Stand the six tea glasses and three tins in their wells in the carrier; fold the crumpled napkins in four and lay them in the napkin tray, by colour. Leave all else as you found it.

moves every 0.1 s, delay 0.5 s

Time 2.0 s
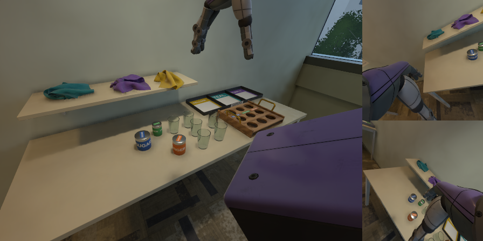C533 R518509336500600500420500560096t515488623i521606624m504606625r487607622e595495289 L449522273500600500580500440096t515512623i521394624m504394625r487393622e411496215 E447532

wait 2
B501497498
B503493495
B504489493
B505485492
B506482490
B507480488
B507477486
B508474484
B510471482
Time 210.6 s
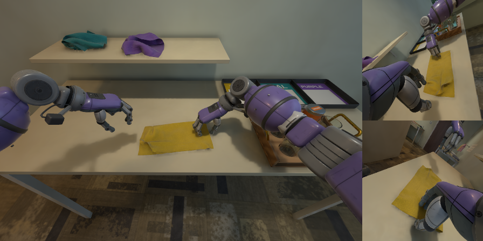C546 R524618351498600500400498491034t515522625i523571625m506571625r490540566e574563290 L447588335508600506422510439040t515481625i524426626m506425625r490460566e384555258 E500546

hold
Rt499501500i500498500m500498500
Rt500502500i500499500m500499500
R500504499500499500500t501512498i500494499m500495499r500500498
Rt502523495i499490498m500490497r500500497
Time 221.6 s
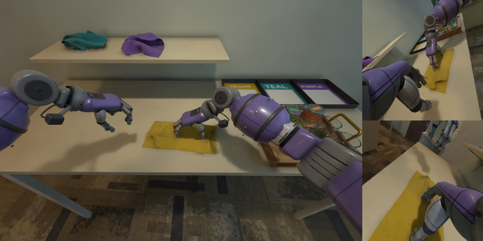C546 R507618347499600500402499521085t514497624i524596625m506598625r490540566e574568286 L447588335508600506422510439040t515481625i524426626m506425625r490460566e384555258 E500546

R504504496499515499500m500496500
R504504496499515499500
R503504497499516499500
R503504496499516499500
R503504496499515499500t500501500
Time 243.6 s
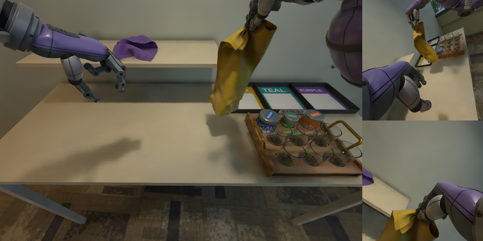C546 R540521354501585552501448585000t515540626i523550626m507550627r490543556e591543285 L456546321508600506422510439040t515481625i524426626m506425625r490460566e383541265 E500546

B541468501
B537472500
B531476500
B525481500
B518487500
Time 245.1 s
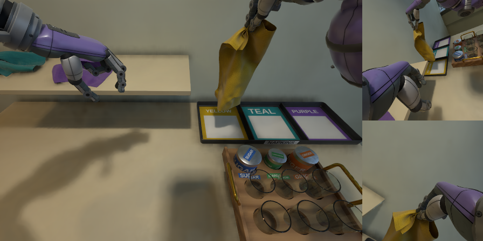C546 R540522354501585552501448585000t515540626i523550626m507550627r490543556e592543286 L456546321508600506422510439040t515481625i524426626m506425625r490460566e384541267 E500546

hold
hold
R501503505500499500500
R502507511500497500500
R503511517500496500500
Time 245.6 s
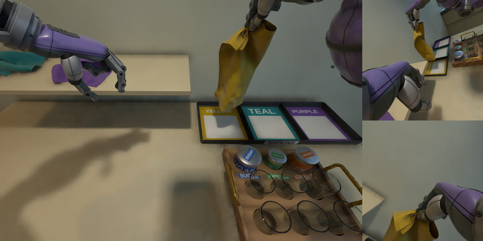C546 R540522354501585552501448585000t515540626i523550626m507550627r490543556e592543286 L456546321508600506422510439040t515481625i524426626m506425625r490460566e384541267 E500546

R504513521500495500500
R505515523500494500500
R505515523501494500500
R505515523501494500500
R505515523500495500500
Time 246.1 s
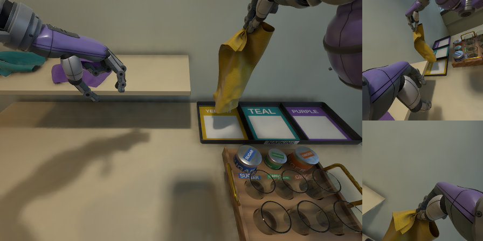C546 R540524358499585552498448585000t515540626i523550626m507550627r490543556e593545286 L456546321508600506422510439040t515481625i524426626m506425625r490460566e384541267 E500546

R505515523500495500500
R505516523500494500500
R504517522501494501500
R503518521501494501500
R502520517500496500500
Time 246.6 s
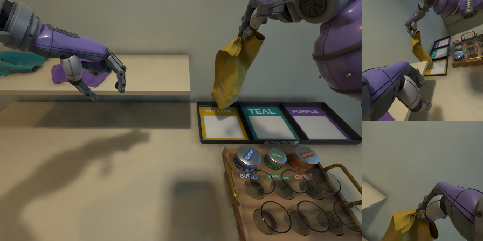C546 R543532371494585552489448585000t515540626i523550626m507550627r490543556e593549284 L456546321508600506422510439040t515481625i524426626m506425625r490460566e384541267 E500546

R502523512
R501523507
R501520504
R500516502
R500512500e503503496
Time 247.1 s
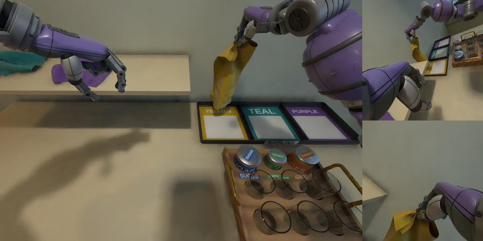C546 R545542382488585551480448583000t515540626i523550626m507550627r490543556e591552284 L456546321508600506422510439040t515481625i524426626m506425625r490460566e384541267 E500546

R500508496500501500500
R500506490500502500500
R499507485500503500500
R499508482500504500500
R500509480500504500500
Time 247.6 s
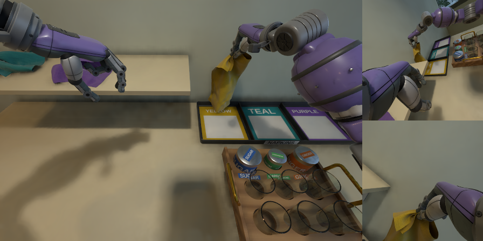C546 R545552384488585551480448583000t515540626i523550626m507550627r490543556e591556282 L456546321508600506422510439040t515481625i524426626m506425625r490460566e384541267 E500546

R500511480500504500500
R500512482500503500500
R500514482500503500500
R500514482499503500500
R499514482499503500500
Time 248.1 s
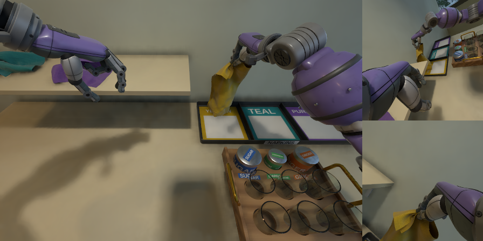C546 R545556376491585552485448584000t515540626i523550626m507550627r490543556e595561277 L456546321508600506422510439040t515481625i524426626m506425625r490460566e384541267 E500546

R500514483500503500500
R500514484500502500500
R499513485500502500500
R499510487500502500500
R500508490499502500500
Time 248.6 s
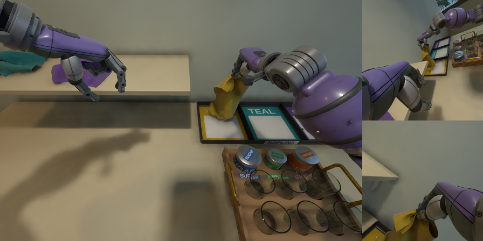C546 R545564366494585552490448585000t515540626i523550626m507550627r490543556e598566270 L456546321508600506422510439040t515481625i524426626m506425625r490460566e384541267 E500546

R500506492
R500504495
hold
hold
hold
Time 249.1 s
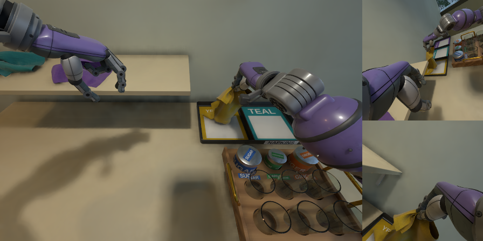C546 R545569359496585552494447585000t515540626i523550626m507550627r490543556e599570265 L456546321508600506422510439040t515481625i524426626m506425625r490460566e384541267 E500546

hold
hold
hold
R500503497501498500500
R501507494501495500500e511496489
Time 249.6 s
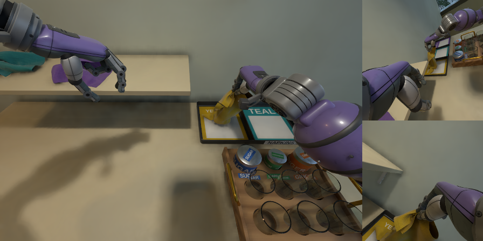C546 R545571357496585552494448585000t515540626i523550626m507550627r490543556e600570263 L456546321508600506422510439040t515481625i524426626m506425625r490460566e384541267 E500546

R502511490501492500500
R502513488502490500500
R502514486502489501500
R502514486502489501500
R502514486502490501500
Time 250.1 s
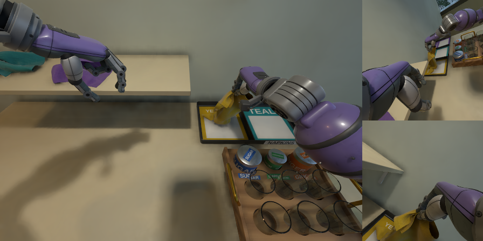C546 R545571356495585552492447585000t515540626i523550626m507550627r490543556e600570263 L456546321508600506422510439040t515481625i524426626m506425625r490460566e384541267 E500546

R501514486502491501500
R501514487502493500500
R501515487502495500500
R502515487501496501500
R501514487501496501500
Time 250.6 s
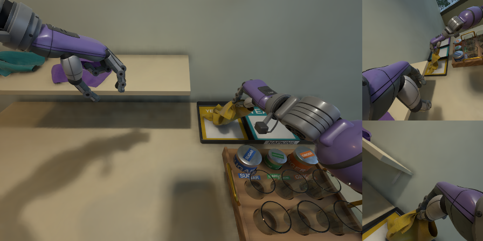C546 R545579349484583554476444579000t515540626i523550626m507550627r490543556e610566249 L456546321508600506422510439040t515481625i524426626m506425625r490460566e384541267 E500546

R501512489501497501500
R501511491501497501500
R500509492
R500506494501498500500
R500503497
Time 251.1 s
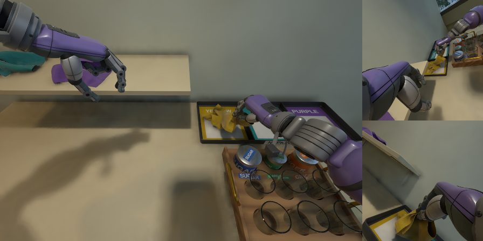C546 R546586342478581554469442575000t515540626i523550626m507550627r490543556e613564242 L456546321508600506422510439040t515481625i524426626m506425625r490460566e384541267 E500546

hold
hold
hold
hold
R499493504499502500500
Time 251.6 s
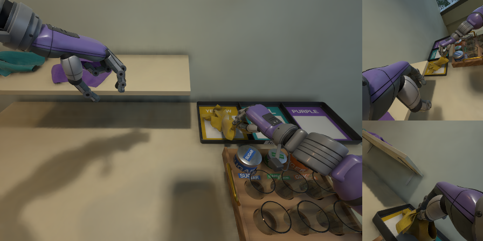C546 R546591338474580555466440572000t515540626i523550626m507550627r490543556e614565236 L456546321508600506422510439040t515481625i524426626m506425625r490460566e384541267 E500546

R499485509499505499500
R498477514498507499500
R498472517497508499500
R497470517496508499500
R496468518496509499500e490499531
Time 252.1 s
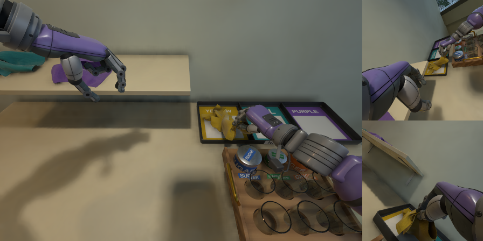C546 R546591338475580554466440573000t515540626i523550626m507550627r490543556e614565236 L456546321508600506422510439040t515481625i524426626m506425625r490460566e384541267 E500546

R497467517497510499500e488498533
R498467515497509499500
R498466512498507499500
R498464510499506499500
R498465507500505500500
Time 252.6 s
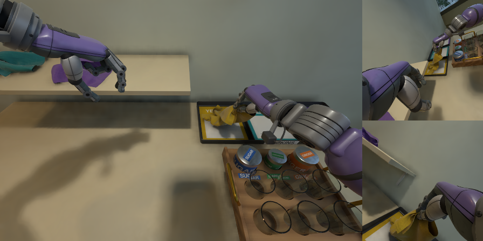C546 R545577346484583553476444580000t515540626i523550626m507550627r490543556e612565247 L456546321507600506422510439040t515481625i524426626m506425625r490460566e384541267 E500546

R499463505500504500500
R499464504500504500500
R498463504500505500500
R499463505501505499500
R499465504500504499500
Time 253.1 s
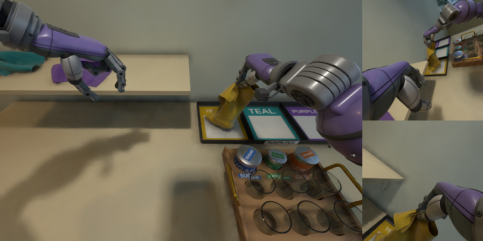C546 R544558353492585551487448584000t515540626i523550626m507550627r490543556e605563263 L456546321507600506422510439040t515481625i524426626m506425625r490460566e384541267 E500546

R499465503500504500500
R499466503501504500500e489477518
R499470503500504500500
R499474502500503500500
R499480502500502500500
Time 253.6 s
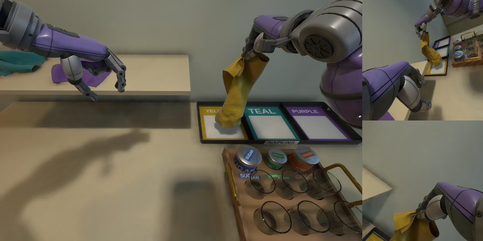C546 R544538356497585552494448585000t515540626i523550626m507550627r490543556e599555276 L456546321508600506422510439040t515481625i524426626m506425625r490460566e385541267 E500546

R499484502500502500500
R499492501
R500498500
hold
hold
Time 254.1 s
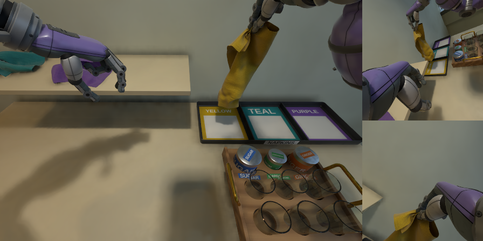C546 R543521357500585552500448585000t515540626i523550626m507550627r490543556e593544286 L456546321508600506422510439040t515481625i524426626m506425625r490460566e384541267 E500546

hold
hold
B499501500
B494504500
B486509500
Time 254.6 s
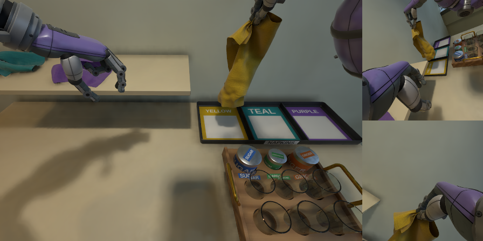C546 R543519357501585552501448585000t515540626i523550626m507550627r490543556e592542287 L456546321508600506422510439040t515481625i524426626m506425625r490460566e384541267 E500546

B477515500
B469520500
B462524500
B456528500
B451532501
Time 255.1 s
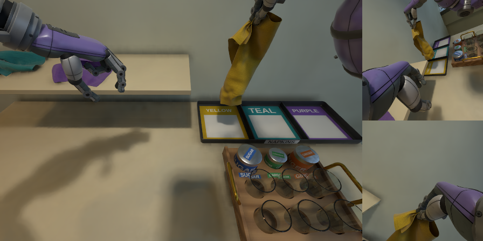C546 R543519357501586552501448586000t515540626i523550626m507550627r490543556e591542286 L456546321507600506422509439040t515481625i524426626m506425625r490460566e384541266 E500546

B448534501
B446535500
B445536500
B445535500
B447534500
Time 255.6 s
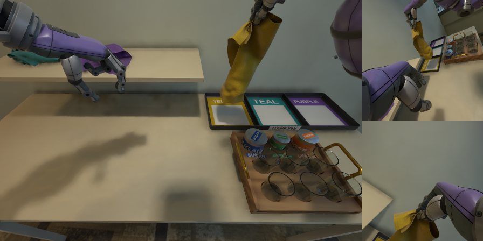C546 R543519357501585552501448585000t515540626i523550626m507550627r490543556e591542287 L456546321507600506422509439040t515481625i524426626m506425625r490460566e384541266 E500546

B452531500
B455529501
B462524501
B469520500
B477515500
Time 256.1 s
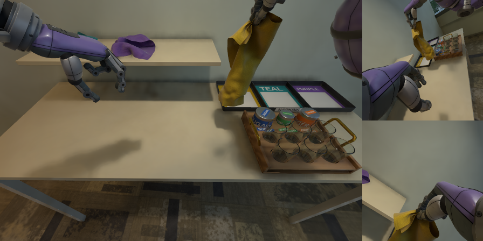C546 R543519357501585552501448585000t515540626i523550626m507550627r490543556e594542290 L457546321508600506422510439040t515481625i524426626m506425625r490460566e387541270 E500546

B485510500
B493505500
hold
hold
hold
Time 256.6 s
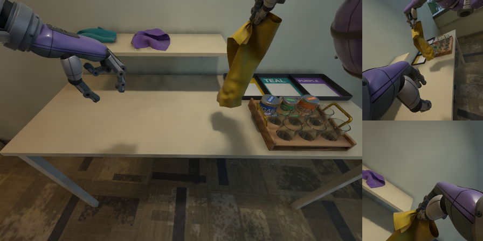C546 R543519357501585552501448585000t515540626i523550626m507550627r490543556e593542289 L457546321508600506422510439040t515481625i524426626m506425625r490460566e386541269 E500546

hold
hold
hold
hold
hold
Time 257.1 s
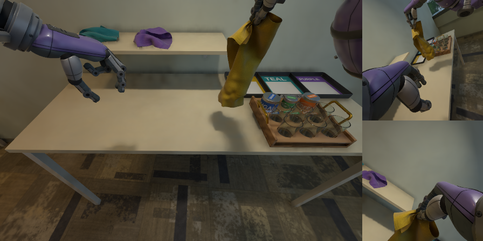C546 R543519357501585552501448585000t515540626i523550626m507550627r490543556e592542287 L456546321508600506422510439040t515481625i524426626m506425625r490460566e384541266 E500546

hold
hold
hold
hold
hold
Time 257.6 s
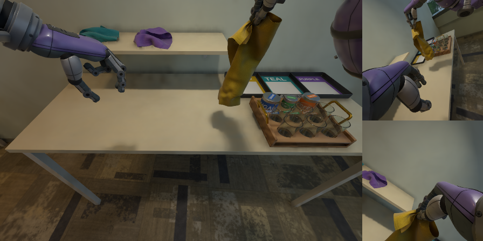C546 R543519357501585552501448585000t515540626i523550626m507550627r490543556e592542287 L456546321508600506422510439040t515481625i524426626m506425625r490460566e384541267 E500546

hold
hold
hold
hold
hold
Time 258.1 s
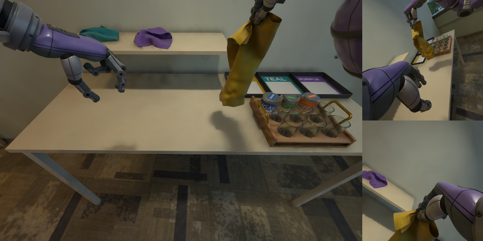C546 R543519357501585552501448585000t515540626i523550626m507550627r490543556e592542287 L456546321508600506422510439040t515481625i524426626m506425625r490460566e384541267 E500546

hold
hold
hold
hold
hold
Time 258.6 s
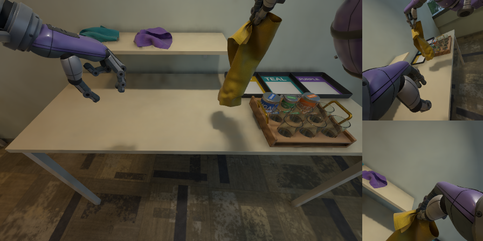C546 R543519357501585552501448585000t515540626i523550626m507550627r490543556e592542287 L456546321508600506422510439040t515481625i524426626m506425625r490460566e384541267 E500546

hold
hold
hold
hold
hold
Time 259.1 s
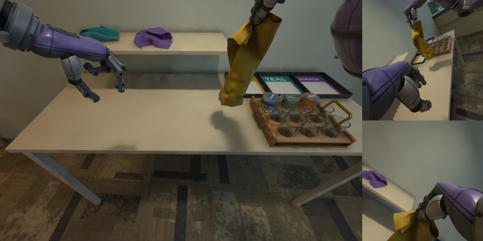C546 R543519357501585552501448585000t515540626i523550626m507550627r490543556e592542287 L456546321508600506422510439040t515481625i524426626m506425625r490460566e384541267 E500546

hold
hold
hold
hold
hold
